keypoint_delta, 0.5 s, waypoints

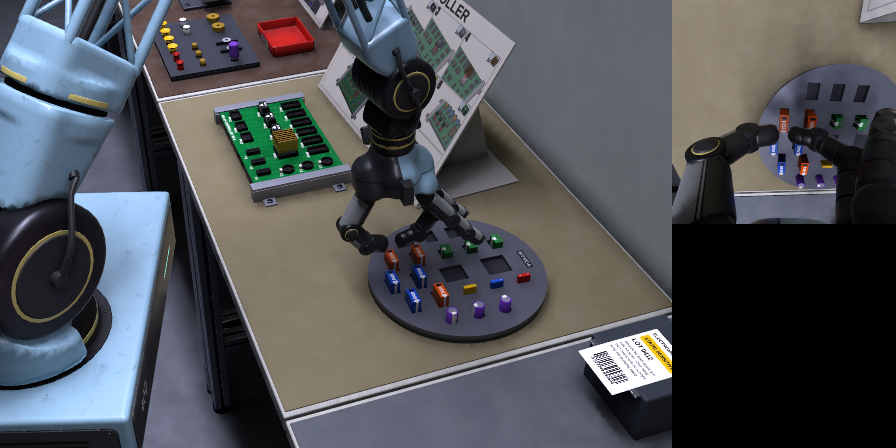R 79 866 1051, 3 100 1, 96 -3 29, 10, tips 0 -18 158, 30 119 162, 0 15 160, -30 120 161. Camera 919, 0 62 79, 100 0 0

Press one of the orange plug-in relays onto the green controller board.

R500506499506501502497501499t500500500i500506495m500500500r500502498
